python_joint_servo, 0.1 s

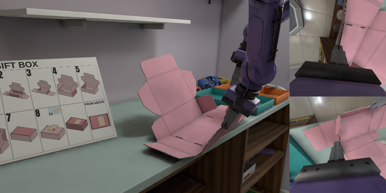R joints 161 13 19 115 -4 -42 34, 484 -131 975, 21 21 -96, -3 98 21, 0. L joints 148 7 38 132 -86 -34 35, 414 59 875, 42 -10 -90, 91 7 41, 2. Torso joints 680. Base. Camera 50 878 1166, 64 -73 -23, -75 -67 2
right.servo_j([2.812, 0.232, 0.337, 2.013, -0.072, -0.739, 0.592])
right.gripper.move(0.000)
left.servo_j([2.588, 0.130, 0.655, 2.312, -1.507, -0.592, 0.611])
left.gripper.move(0.002)
torso.move(0.680)
base.move(0.000, 0.000, 0.000)

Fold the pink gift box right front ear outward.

right.servo_j([2.800, 0.193, 0.358, 2.004, -0.065, -0.731, 0.613])
left.servo_j([2.588, 0.134, 0.653, 2.314, -1.514, -0.589, 0.615])
left.gripper.move(0.000)
